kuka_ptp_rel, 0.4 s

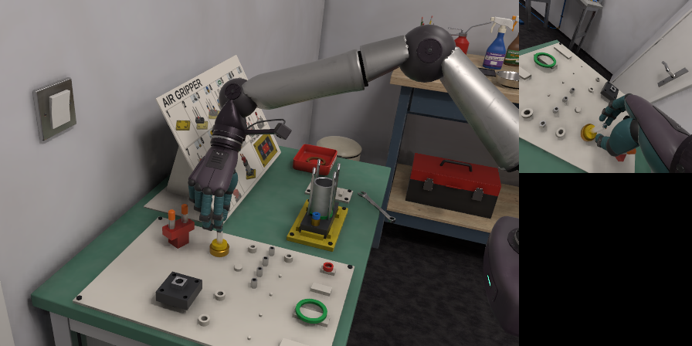R joints 9 55 24 58 19 67 -92, 653 143 73, 0 0 -100, 0 100 0, 23, tips 15 28 124, 24 66 125, 6 66 126, -10 40 66, -21 39 59. Torso joints 634. Base. Camera 344 881 588, 27 -85 -46, -94 -33 6

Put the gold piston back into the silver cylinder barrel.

GRIP(8.0)
SET_thumb({thumb_x 0.1, thumb_y 5.6, thumb_z 0.0})
SET_index({index_x 0.0, index_y -5.3, index_z 0.0})
SET_middle({middle_x 0.0, middle_y -5.9, middle_z -0.3})
